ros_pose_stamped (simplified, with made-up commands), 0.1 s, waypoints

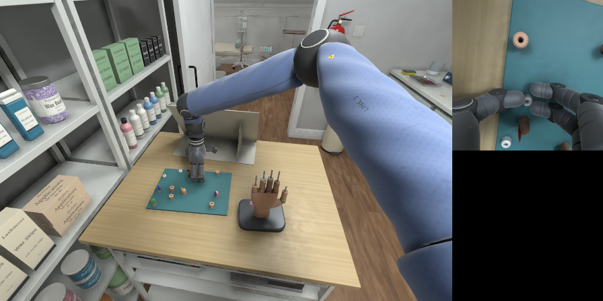R 824 95 893, -6 0 -100, -100 2 6, 8, tips 0 -17 158, 15 13 159, -15 15 159. Camera 145 -5 1569, 79 -2 -62, -3 -100 0
pose: {position: {x: 0.8239, y: 0.0953, z: 0.8933}, orientation: {x: 0.700, y: -0.713, z: -0.021, w: 0.020}}
gripper: {position: 0.0081}
thumb: {thumb_x: 0.0000, thumb_y: -0.0166, thumb_z: 0.1578}
index: {index_x: 0.0152, index_y: 0.0133, index_z: 0.1590}
middle: {middle_x: -0.0152, middle_y: 0.0149, middle_z: 0.1592}

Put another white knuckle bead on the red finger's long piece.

pose: {position: {x: 0.8241, y: 0.0955, z: 0.8950}, orientation: {x: 0.697, y: -0.716, z: -0.022, w: 0.021}}
gripper: {position: 0.0000}
thumb: {thumb_x: 0.0000, thumb_y: -0.0136, thumb_z: 0.1568}
index: {index_x: 0.0152, index_y: 0.0117, index_z: 0.1591}
middle: {middle_x: -0.0152, middle_y: 0.0119, middle_z: 0.1592}
